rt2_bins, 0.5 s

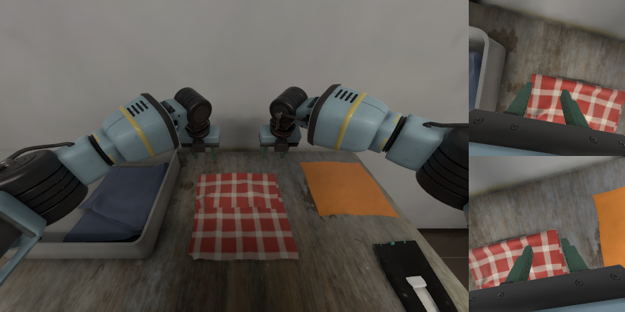R 684 -131 880, 27 0 -96, 0 -100 0, 50. L 683 100 880, 28 0 -96, 0 -100 0, 49. Base. Head 0 40. Camera 217 0 1269, 76 0 -65, 0 -100 0

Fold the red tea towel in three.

0 131 131 117 128 134 128 133 131 129 117 128 134 128 134 128 128 128 128 128
